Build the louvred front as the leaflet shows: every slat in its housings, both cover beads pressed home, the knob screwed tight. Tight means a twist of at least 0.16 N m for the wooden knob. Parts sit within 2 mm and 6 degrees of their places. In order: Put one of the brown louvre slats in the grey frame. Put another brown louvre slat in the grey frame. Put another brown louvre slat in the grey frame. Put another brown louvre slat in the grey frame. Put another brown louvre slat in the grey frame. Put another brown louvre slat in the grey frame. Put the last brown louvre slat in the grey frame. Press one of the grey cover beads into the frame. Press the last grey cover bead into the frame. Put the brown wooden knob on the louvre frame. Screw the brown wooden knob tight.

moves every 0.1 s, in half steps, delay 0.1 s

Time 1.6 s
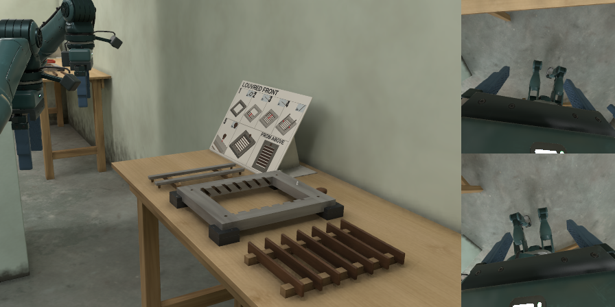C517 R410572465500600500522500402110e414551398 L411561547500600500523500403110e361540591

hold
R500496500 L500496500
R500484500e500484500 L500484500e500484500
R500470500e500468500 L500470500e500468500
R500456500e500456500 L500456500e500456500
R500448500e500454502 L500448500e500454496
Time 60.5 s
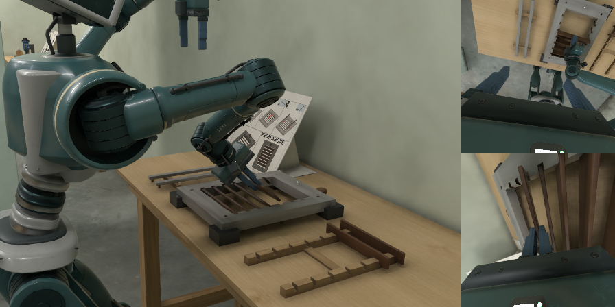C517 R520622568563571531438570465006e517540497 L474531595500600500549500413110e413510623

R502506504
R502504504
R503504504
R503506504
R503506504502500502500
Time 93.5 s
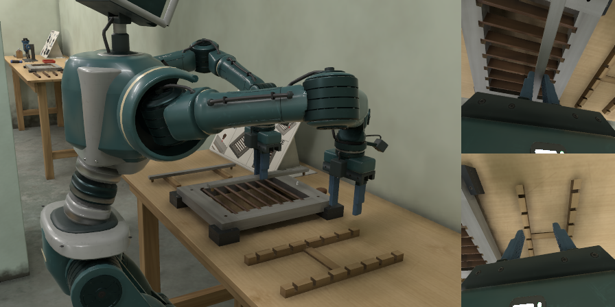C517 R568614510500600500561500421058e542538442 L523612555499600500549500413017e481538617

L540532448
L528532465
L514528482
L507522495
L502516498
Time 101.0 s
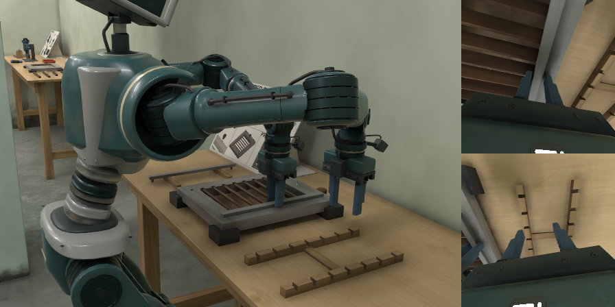C517 R568613510500600500561501421058e542538442 L531625544500600500549500413026e490548603

hold
hold
L500492500500500500503
L500484500500500500506
L500474500
L500470500
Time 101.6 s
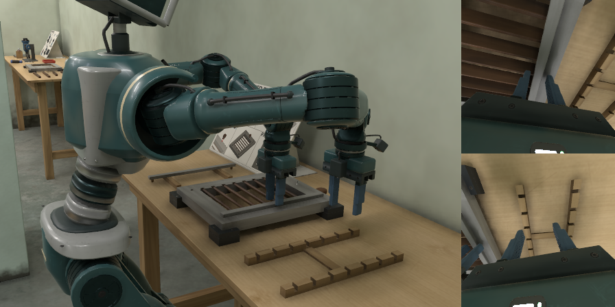C517 R568613510500600500561501421058e542538442 L531624544500600500549500413032e490547604

L498468502
L493468507
L481460522e485468524
L469456539500500500503
L455454557
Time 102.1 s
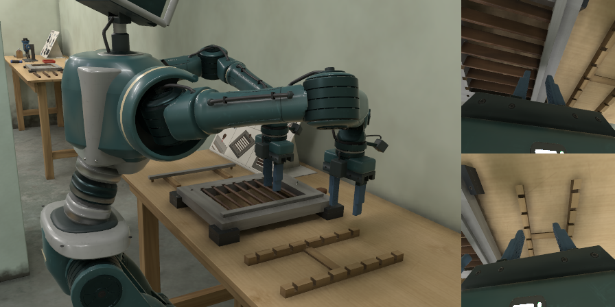C517 R568614510500600500561501421058e542538442 L528614547500600500549500413032e488542607

L448458566
L443464570
L443470570e442476566
L443476570e436476563
L445478572
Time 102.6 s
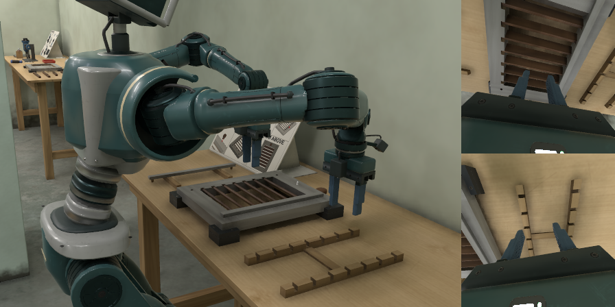C517 R568613510500600500561501421058e542538442 L514604565500600500549500413035e475534625

L443480576500500502503
L443482576
L442484578
L444486578
L444488578e406500541
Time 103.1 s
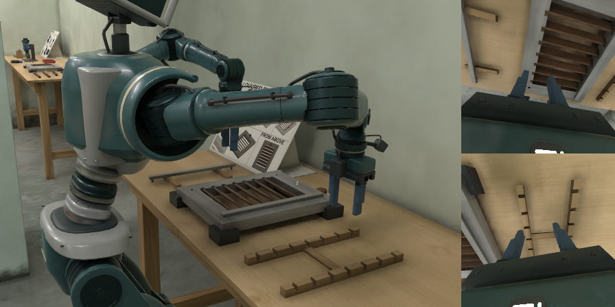C517 R568613510500600500561501421058e542538442 L501599582500600499549499413038e454532641

L443492576
L441494575502500502503
L442498578
L444498580500500500500
L442500580
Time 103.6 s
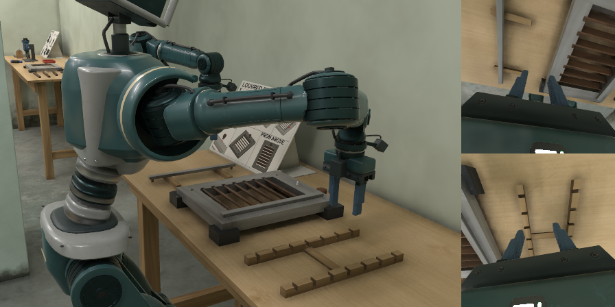C517 R568614510500600500561501421058e542538442 L484597605499600500549500413041e428536650

L442500580
L444502578
L449504570
L454506563
L466508546
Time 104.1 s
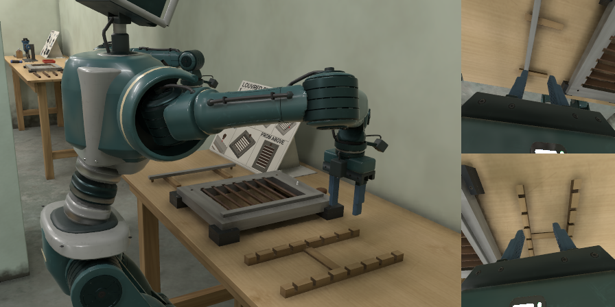C517 R568613510500600500561501421058e542538442 L471598623500600499549499413041e401545651

L480508532
L492506515
L497502506
hold
hold
hold
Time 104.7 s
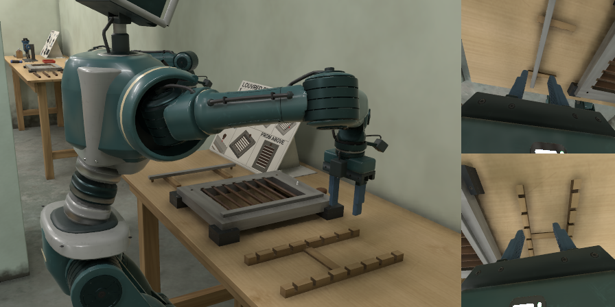C517 R568613510500600500561501421058e542538442 L466599631500600500549500413041e393548649

hold
hold
L502500500
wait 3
L500510500
L502522500
L508538503
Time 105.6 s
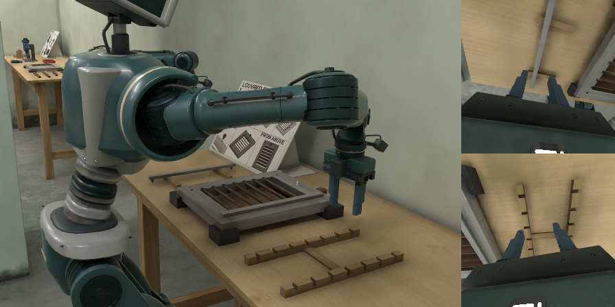C517 R568613510500600500561501421058e542538442 L466599631500600500549500413041e394548649

L512554503
L511566505e514500504
L511572505
L512574503
L510574501
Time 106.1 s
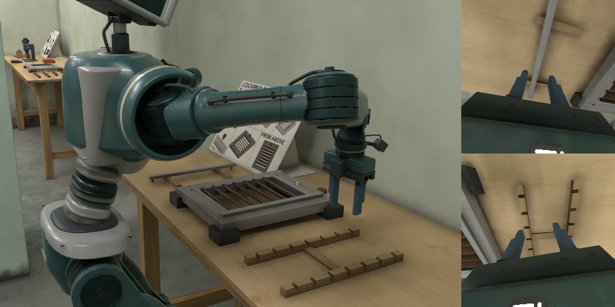C517 R568613510500600500561501421058e542538442 L468612631499600500549500413041e397549650

L506566501
L502558502
L502544502
L502532502
L500520500
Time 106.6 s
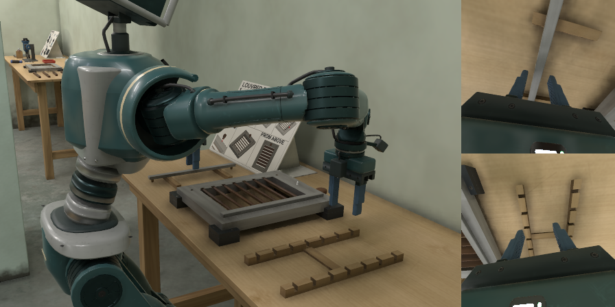C517 R568613510500600500561501421058e542538442 L470631632499600500549500413041e402552651

L500512500
L500506500
hold
hold
hold
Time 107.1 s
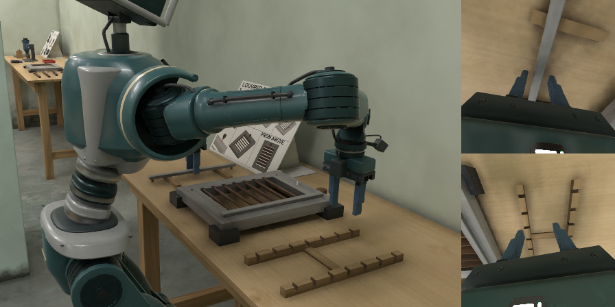C517 R568613510500600500561501421058e542538442 L470634632499600500549500413041e403553652

L500498500500500500460
hold
L500500500
hold
hold
hold
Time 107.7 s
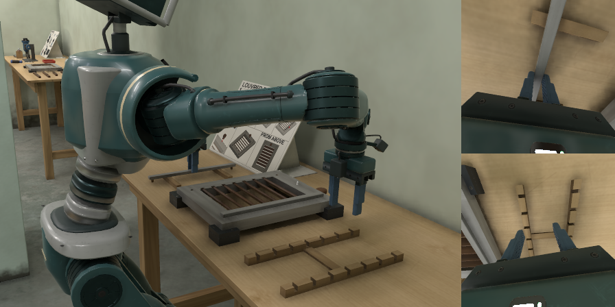C517 R568613510500600500561501421058e542538442 L470634632499600500549500413018e403553652

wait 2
L500494500
L500486502
L500476502
L500472500
L502468498
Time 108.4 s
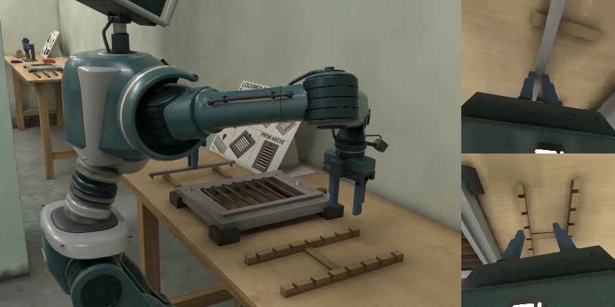C517 R568613510500600500561501421058e542538442 L470631632499600500549500413017e402552651

L505464495
L512454487e506484501
L519442478e518478502
L529438463e538476505
L538442448e554474506
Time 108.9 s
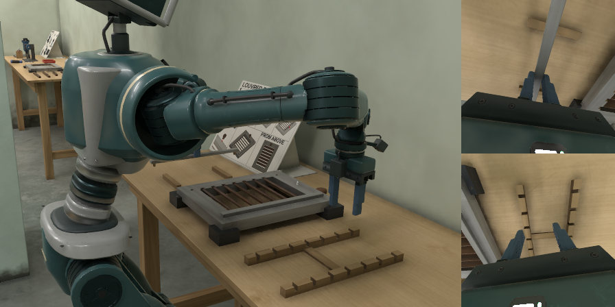C517 R568614510500600500561500421058e542538442 L473620630500600500549500413017e403549651

L548454439e574472505
L554464434e587470500
L557478430
L557488428
L557498428
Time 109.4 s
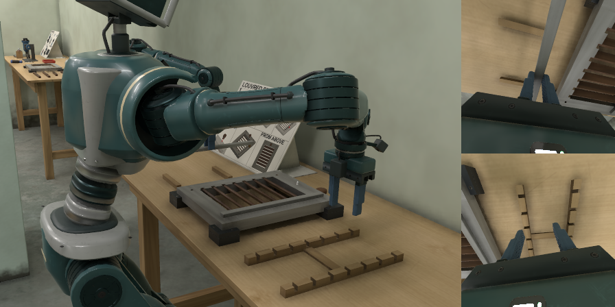C517 R568614510500600500561500421058e542538442 L486609612499600500549500413017e422542652

L557506430
L557516428e596492473
L555524428
L548532439
L540536452500500498500
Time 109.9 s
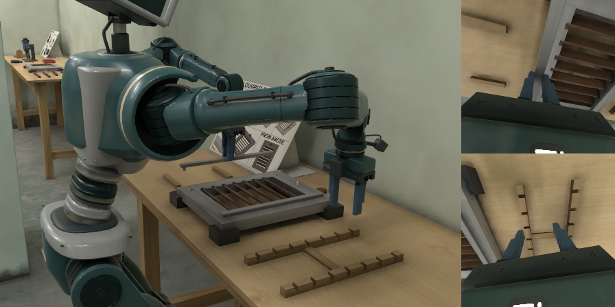C517 R568613510500600500561500421058e542538442 L501612593499600500549500413017e447539646

L524536471
L510532485
L502522496
L500516498
L502510500
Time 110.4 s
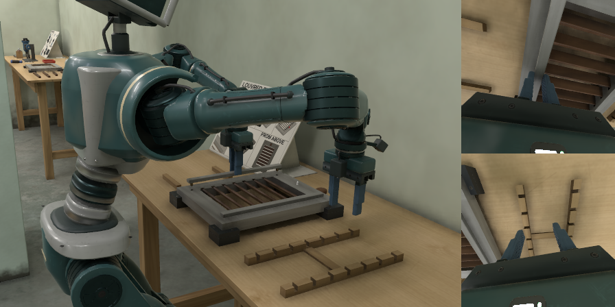C517 R568613510500600500561500421058e542538442 L505620588500600500549500413017e457544642

L502508502
hold
L500502500
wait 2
L500502500
hold
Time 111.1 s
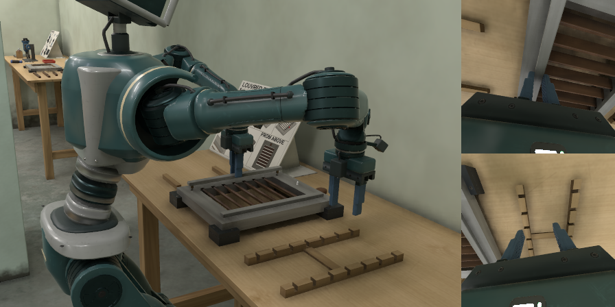C517 R568613510500600500561501421058e542538442 L506622588500600500549500413017e458545641

L500504502
L500504502
hold
hold
hold
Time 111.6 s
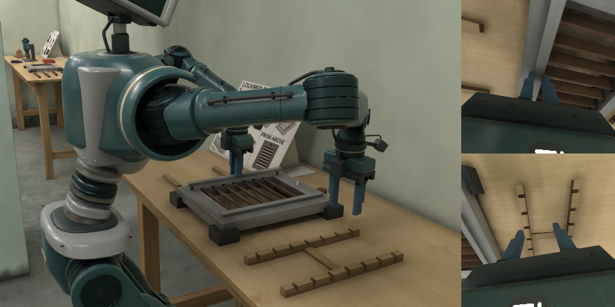C517 R568613510500600500561501421058e542538442 L506622588500600500549500413017e458545642

L500502500
L500504500
L500504500
L500504500
L500506500
L500506500
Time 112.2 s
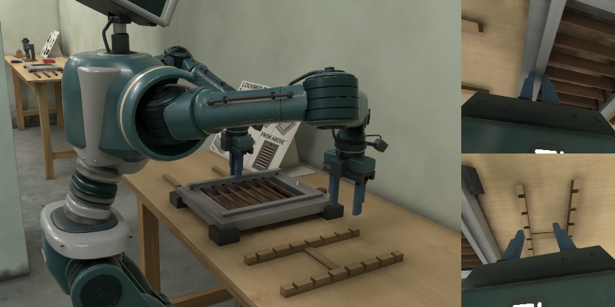C517 R568613510500600500561501421058e542538442 L506623588499600500549500413017e458546641

hold
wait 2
L500502500
L500504500
L500508500
L500508500
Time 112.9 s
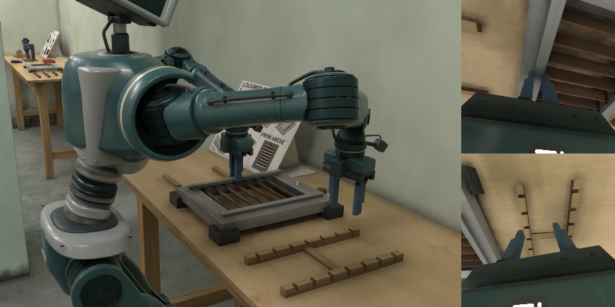C517 R568613510500600500561501421058e542538442 L506624588500600500549500413017e458547641

L500508500
L500508500e504498497
L500512500
L500514500
L500516500
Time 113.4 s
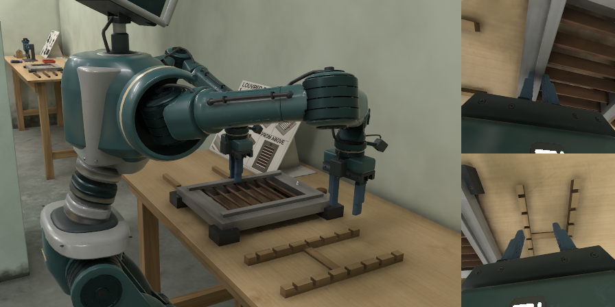C517 R568613510500600500561501421058e542538442 L506626588500600500549500413017e458546641

L500520500
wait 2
L500514500
L500508500
L500504500
L500500500
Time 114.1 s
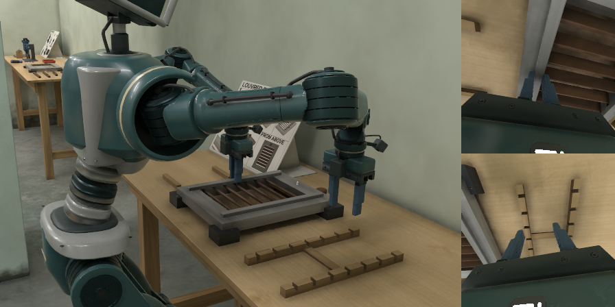C517 R568614510500600500561501421058e542538442 L506626588500600500549500413017e458547641

L500496500
L502492500
hold
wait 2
L500494500500500500515
L500494500500500500509
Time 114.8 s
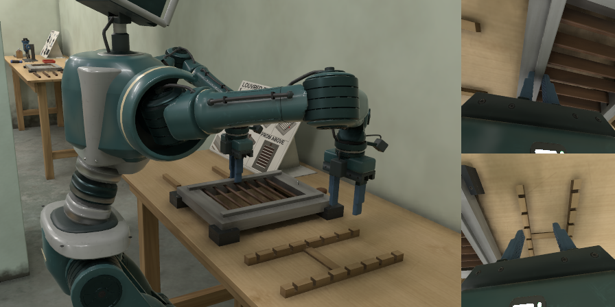C517 R568613510500600500561501421058e542538442 L506625588500600500549501413017e458546641

hold
hold
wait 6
L498502500
hold
L500500500
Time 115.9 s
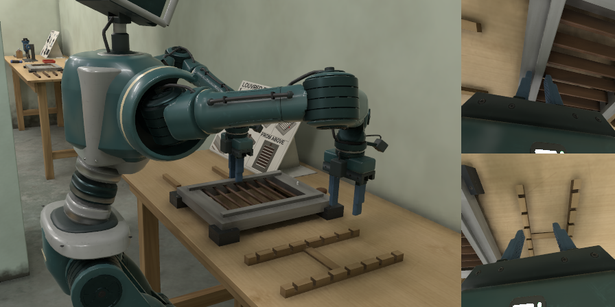C517 R568613510500600500561501421058e542538442 L506625588500600500549501413026e458546641

hold
R499500506 L500496500500500500503
R500498518 L500488500
R498496536 L500478500500500500505
R496496552 L500472500
R496494568 L498472502500500500507
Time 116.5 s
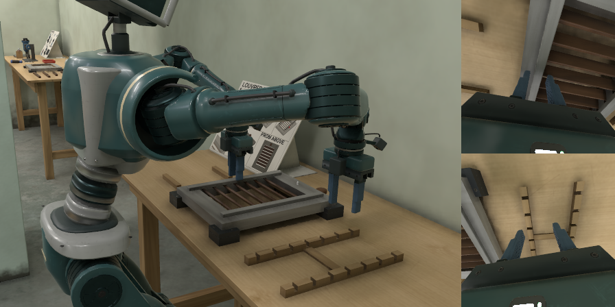C517 R568613513500600500561500421058e544538445 L506622588500600500549500413034e458545641

R499492578500502500500 L495476505
R500492585500502500497 L494480519500500500508
R500494587e514492582 L490480535
R500494587e510494582 L484480546500500500507
R498496584e506498581 L483484554
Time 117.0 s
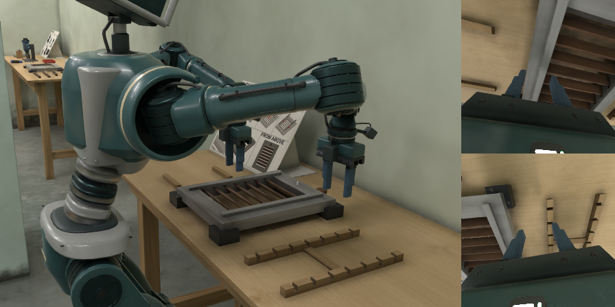C517 R567611534499600500560500420055e549536464 L504616591500600500549500413049e453542644

R498496582 L483490558500500500508
R500496585 L483494560
R500498585500502500500 L481496560500500500506e452498514
R502500585 L481498562e452498512
R502504585 L481498560
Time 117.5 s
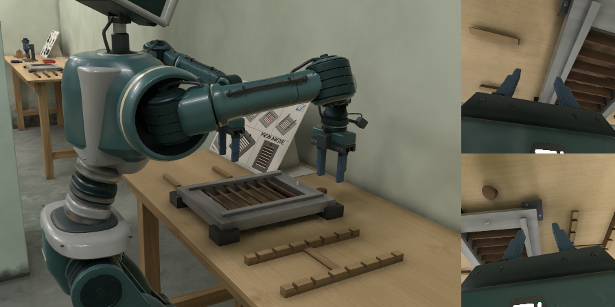C517 R567610556499600500560500420055e549537486 L500613607500600500549500413070e440542649

R502506583502502498500 L481500554
R502510583 L487500545
R506514583500502498500 L492500531
R507524577 L496500518
R506532567500502500500
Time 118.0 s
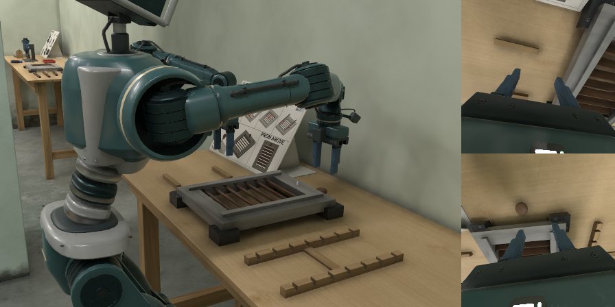C517 R568612578499600500558500419055e543543509 L496613619500600500549500413070e429543651

R504534547
R503530527
R503522510
R504512502
hold
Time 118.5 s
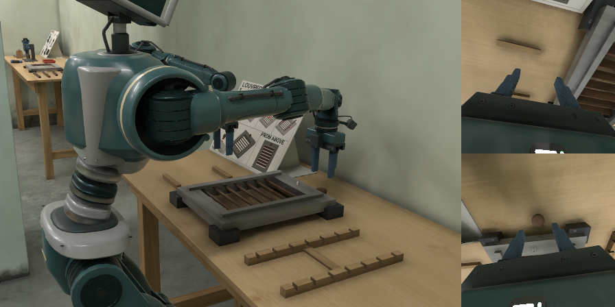C517 R569620589499600499558500418055e535553524 L495613620500600500549500413070e429543652

R502500500500502498500
hold
hold
hold
hold
R498508500
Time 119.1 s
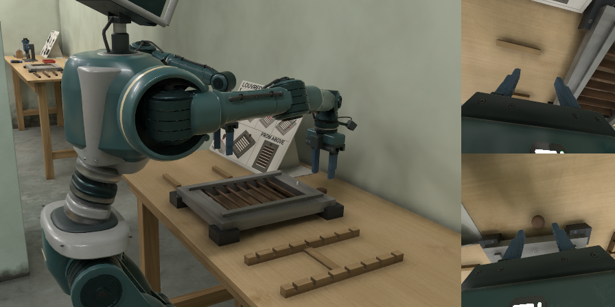C517 R569620589500600500557500418055e535553524 L495613620500600500549500413070e429543652

R498518500
R498532500
R496542500
R496548498
R500546498
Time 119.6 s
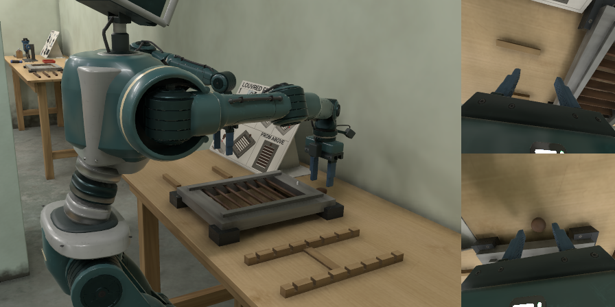C517 R568628589500600500557500418055e534557525 L495613620500600500549500413070e429543652

R500538498
R500528500
R502516500
R502510500500498500500
hold
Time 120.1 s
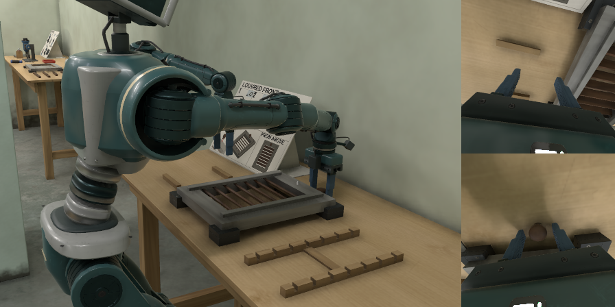C517 R568635589500600500557500418055e532562526 L495613620500600500549500413070e429543652

hold
R500500500
hold
R500500500500500500491
hold
R500498502500500500460
R502498502500500500460
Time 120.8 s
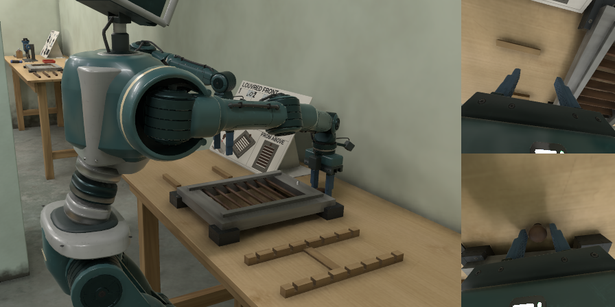C517 R569636589500600500558500418042e532563526 L495613620500600500549500413070e429543652

R500500502500500500463
hold
hold
hold
R500492500
R500484500
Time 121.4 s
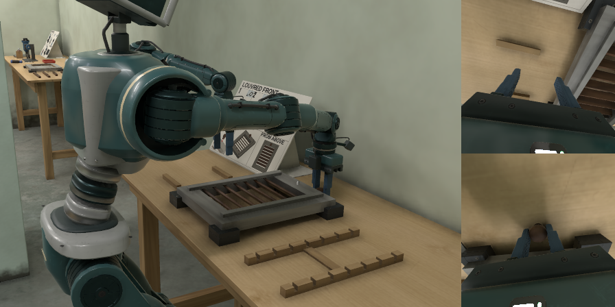C517 R569636589500600500558500418033e531563527 L495613620500600500549500413070e429543652

R500472500
R500466498
R500468498500498500500
R498472500500494500500
R494470497500486500500
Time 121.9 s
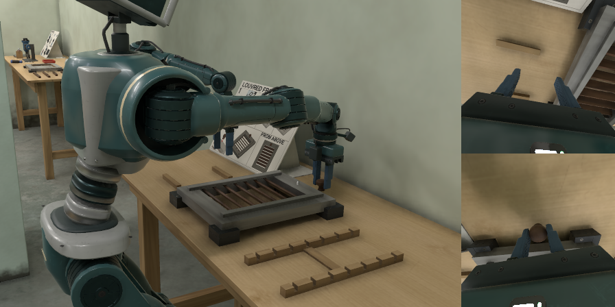C517 R569629589500600500558500419033e534558525 L495613620500600500549500413070e429543652

R488460497500482500500
R479458493500478502500
R467460492500474502500
R457466489500470500500e520458466
R451476488500470500500e516462470
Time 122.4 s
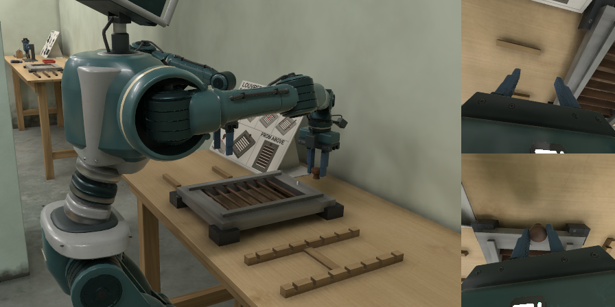C517 R563619587500600500573500432033e538550519 L495613620500600500549500413070e429543652

R451486488500470502500e511470477
R455496491500470502500e508482483
R465504492500472500500
R475510493500476500500
R486512496500482502500
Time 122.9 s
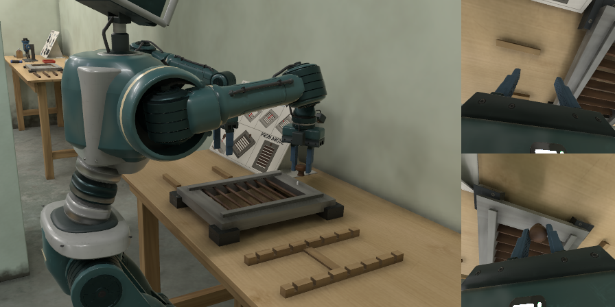C517 R553616585500600500588500452033e541543513 L495613620500600500549500413070e429543652

R494512499500488502500
R498512500500494500500
R500510500
R500510500
hold
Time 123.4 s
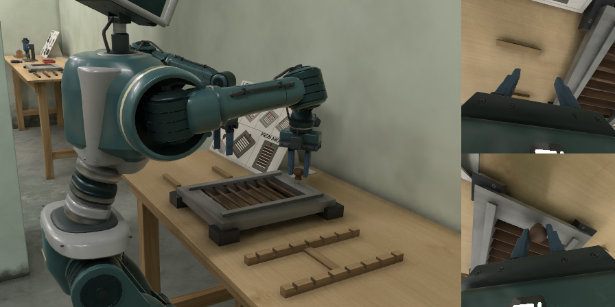C517 R551619584500600500592500461033e542545513 L495613620500600500549500413070e429543652

R500504500
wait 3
R500502500
R500504500
R500506500
R500506500
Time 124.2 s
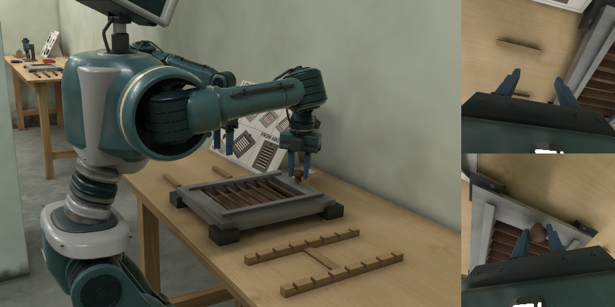C517 R551621584499600500592500461033e542546513 L495613620500600500549500413070e429543652

R500506500
hold
R500504500
R500504500
hold
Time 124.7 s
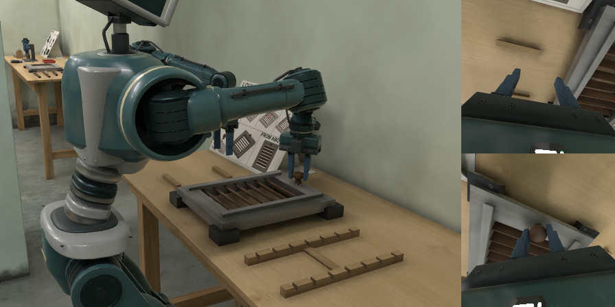C517 R551622584499600500592500461033e542546513 L495613620500600500549500413070e429543652

hold
hold
R500502502
R500504502
R500504502
R500506502
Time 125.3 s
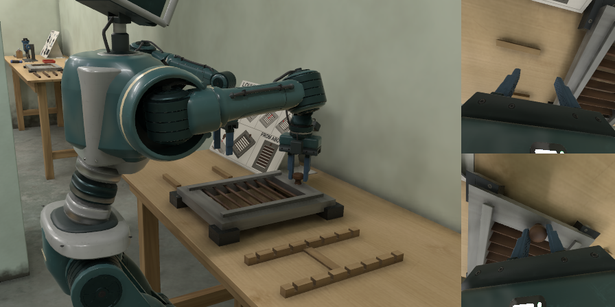C517 R551623584500600500592500461033e541547513 L495613620500600500549500413070e429543652

R500508502
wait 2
R500508502500516500500
R500508502500534500500
R500508502500556500500
R500508502500574500500
